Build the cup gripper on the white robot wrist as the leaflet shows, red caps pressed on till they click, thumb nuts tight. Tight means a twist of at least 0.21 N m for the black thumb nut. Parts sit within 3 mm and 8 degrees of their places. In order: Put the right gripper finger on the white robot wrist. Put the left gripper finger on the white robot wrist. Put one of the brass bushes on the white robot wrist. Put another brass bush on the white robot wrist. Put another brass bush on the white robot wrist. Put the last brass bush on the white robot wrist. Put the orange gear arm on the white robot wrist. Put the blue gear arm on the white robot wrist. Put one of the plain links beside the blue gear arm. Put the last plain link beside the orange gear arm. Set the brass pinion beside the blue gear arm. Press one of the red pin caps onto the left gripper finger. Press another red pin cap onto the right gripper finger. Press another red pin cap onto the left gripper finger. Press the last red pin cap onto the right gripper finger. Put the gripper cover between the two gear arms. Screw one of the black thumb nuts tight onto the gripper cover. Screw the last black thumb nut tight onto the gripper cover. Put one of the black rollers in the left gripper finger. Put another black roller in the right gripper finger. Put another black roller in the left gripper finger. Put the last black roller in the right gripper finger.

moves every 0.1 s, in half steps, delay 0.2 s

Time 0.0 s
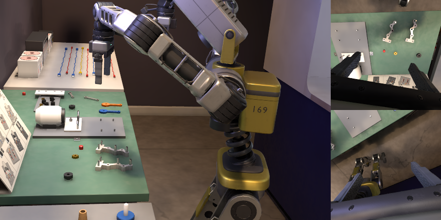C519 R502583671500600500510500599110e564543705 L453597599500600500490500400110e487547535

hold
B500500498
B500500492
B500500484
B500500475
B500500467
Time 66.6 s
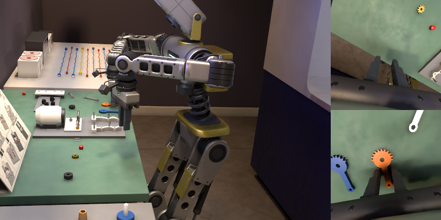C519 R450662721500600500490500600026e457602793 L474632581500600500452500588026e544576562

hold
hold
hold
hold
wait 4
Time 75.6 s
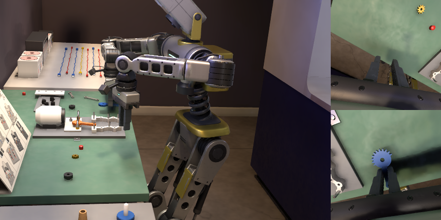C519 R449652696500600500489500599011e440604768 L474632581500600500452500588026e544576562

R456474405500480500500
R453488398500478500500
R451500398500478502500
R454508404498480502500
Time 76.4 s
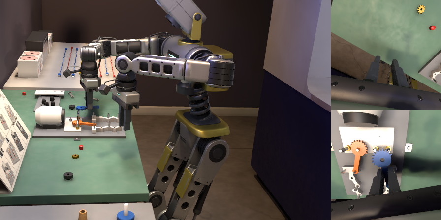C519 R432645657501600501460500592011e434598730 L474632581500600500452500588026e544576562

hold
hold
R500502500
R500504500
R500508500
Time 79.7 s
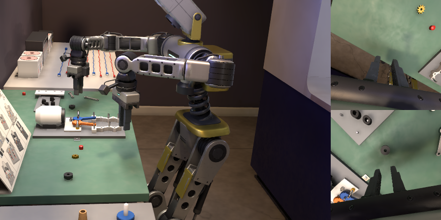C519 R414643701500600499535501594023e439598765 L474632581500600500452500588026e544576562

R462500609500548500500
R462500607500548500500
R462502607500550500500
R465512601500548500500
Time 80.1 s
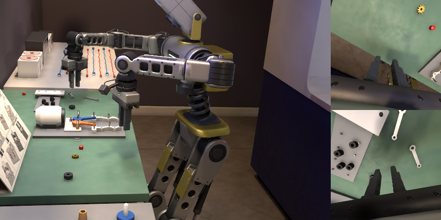C519 R405643725500600499568501573023e447597781 L474632581500600500452500588026e544576562

R469528590502544500500
R476540567502536500500
R487546536500524500500
R495536515500512500500
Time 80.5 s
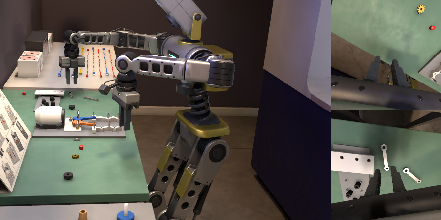C519 R398647746500600500589500545023e454597790 L474632581500600500452500588026e544576562

R497516504
hold
hold
R500500500
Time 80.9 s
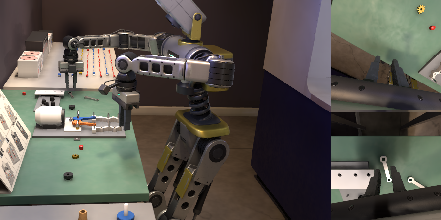C519 R396653749500600500593500538023e455598791 L474632581500600500452500588026e544576562

R500512500
R500536500
R500544500500498500500
R500534500
R500518500
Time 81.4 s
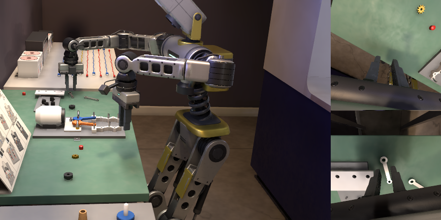C519 R396657749500600500593500538023e455599791 L474632581500600500452500588026e544576562

hold
R500502500
hold
hold
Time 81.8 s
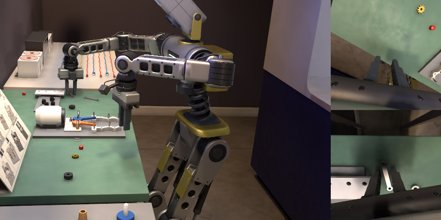C519 R396662749500600500592500538023e455601791 L474632581500600500452500588026e544576562

R500500500500500500477
hold
hold
hold
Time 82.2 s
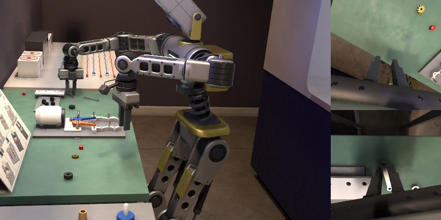C519 R396662749500600500592500538009e455601791 L474632581500600500452500588026e544576562

hold
hold
R500492500
R500482500e500488502
R500468498500494500500
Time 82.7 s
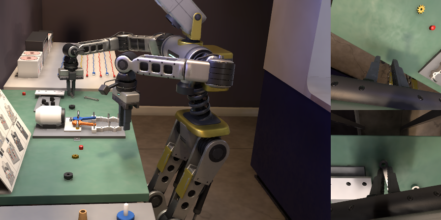C519 R396662749500600500592500538009e455601791 L474632581500600500452500588026e544576562

R503454494500484500500
R508442477500472500500
R517432450500460500500
R524440423500452500500
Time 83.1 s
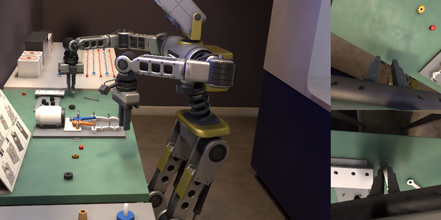C519 R397653748500600500589500546009e455598791 L474632581500600500452500588026e544576562

R532458402500446498500
R536478391500444498500
R539492385500446500500
R539498385500446500500e460500440
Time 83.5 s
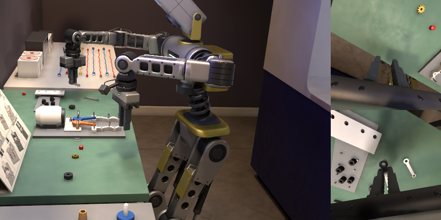C519 R403642730500600500565500576009e450596786 L474632581500600500452500588026e544576562

R539500385500446500500
R539500385500446500500
R539500385500444500500
R537500385498444500500
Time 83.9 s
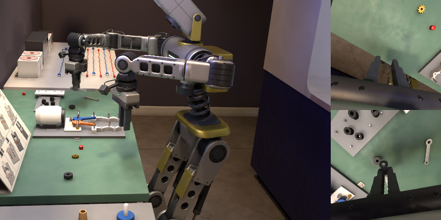C519 R412641704500600500528500596009e441597772 L474632581500600500452500588026e544576562

R537500385498446500500
R538504389500448500500
R535506397500450500500
R530514414498460500500
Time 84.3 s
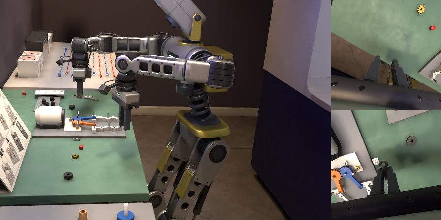C519 R421642679500600501485500599009e435597751 L474632581500600500452500588026e544576562

R521524439498472500500
R512522466498484500500
R504510487
hold
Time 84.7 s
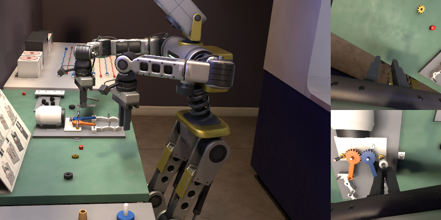C519 R427645662500600500459500591009e434598734 L474632581500600500452500588026e544576562

hold
R500504502
R500508500500502500500
R500510500
R500512500
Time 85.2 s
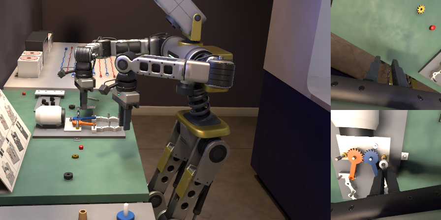C519 R427646661500600500458500591009e434599732 L474632581500600500452500588026e544576562

R500512500
R500508500
hold
hold
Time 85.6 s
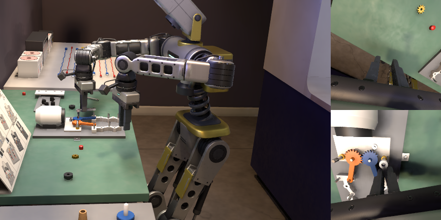C519 R427649661500600500458500591009e434600733 L474632581500600500452500588026e544576562

hold
R500512500
R500524500
R500526500
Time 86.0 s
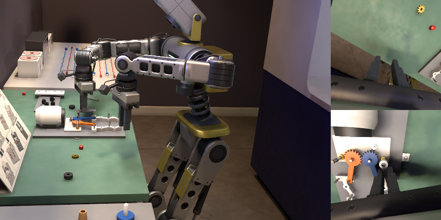C519 R427649661500600500458500591009e434600733 L474632581500600500452500588026e544576562

R500524500
R500514500
hold
hold
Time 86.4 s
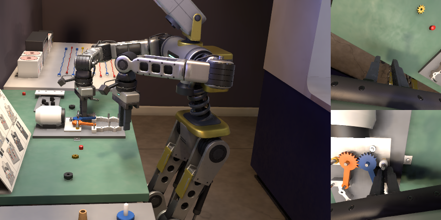C519 R427655661500600500459500591009e434603733 L474632581500600500452500588026e544576562

R500500500500500500514
R500500500500500500509
hold
hold
R500494500
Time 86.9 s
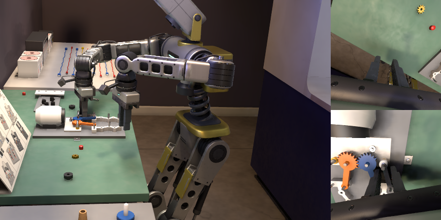C519 R427655661500600500458500591018e434603733 L474632581500600500452500588026e544576562

R500482500
R498476510500504500500
R497476528500510500500
R497478552500518500500
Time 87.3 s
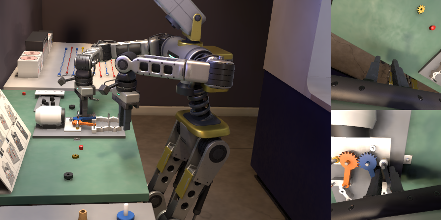C519 R427653661500600500458500591018e434602733 L474632581500600500452500588026e544576562

R494484578500524500500
R493492596500530500500
R493496606500532500500
R492498612502534500500
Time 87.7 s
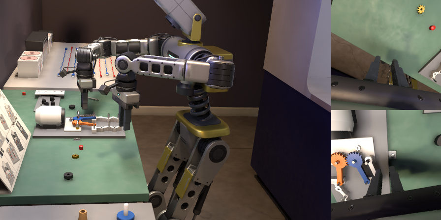C519 R426648672500600500470500596018e434600744 L474632581500600500452500588026e544576562

R492500614502534498500
R492500612500534498500
R492500612500534500500
R492502612500534500500
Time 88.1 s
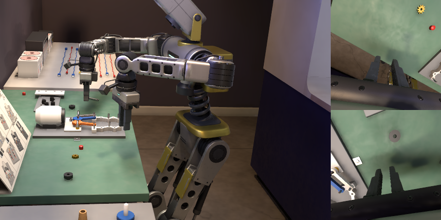C519 R424648697500600500496500600018e439600767 L474632581500600500452500588026e544576562

R492502612500534498500
R491508608502532498500
R492520598502530500500
R495530574500524500500
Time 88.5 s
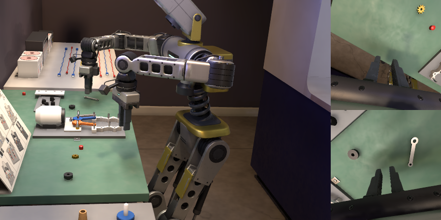C519 R422648722500600499523501597018e452598788 L474632581500600500452500588026e544576562

R498538544500516500500
R498534520502510500500
R499516506
R500502502
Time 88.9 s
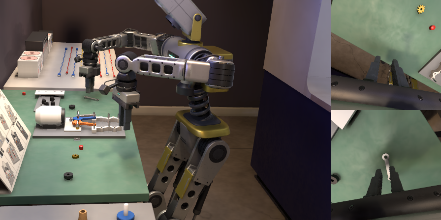C519 R421654739500600499540500592018e462597798 L474632581500600500452500588026e544576562

hold
hold
R498512500500500500506
R498522500
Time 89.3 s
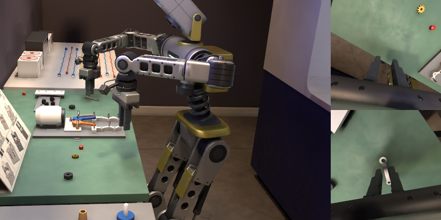C519 R421656740500600500542500591018e463597798 L474632581500600500452500588026e544576562

R498526500e496496497
R500522500e498500498
R500512498e500502500
hold
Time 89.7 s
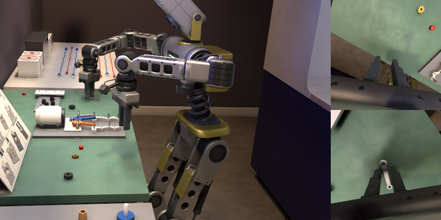C519 R420661740500600500542500591024e462598798 L474632581500600500452500588026e544576562

hold
hold
R500500500500500500476
hold
hold
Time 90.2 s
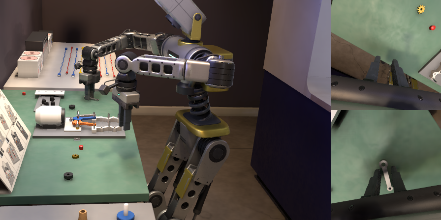C519 R420662739500600500542500591024e462598797 L474632581500600500452500588026e544576562

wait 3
R500498500
R500488500
R500476500
R503464496500502500500
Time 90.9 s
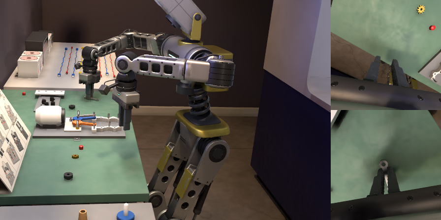C519 R420662739500600500542500591009e462598797 L474632581500600500452500588026e544576562

R504456491500504500500
R511448472500508500500
R519446449500510498500
R528456426500512498500
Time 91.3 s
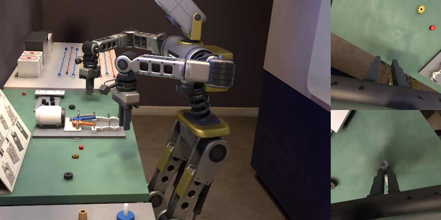C519 R421654738500600500543500590009e462596798 L474632581500600500452500588026e544576562

R533472408500514500500
R536486403500514500500
R536494403500514500500e445502433
R535498409500512500500
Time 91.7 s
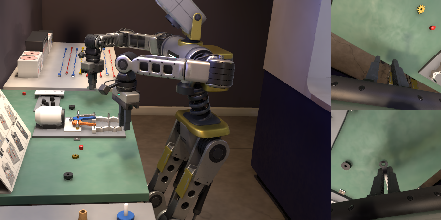C519 R427645723500600500551500586009e453597789 L474632581500600500452500588026e544576562

R531500420498510500500
R524500437498508500500
R516500456
R508500477500502500500
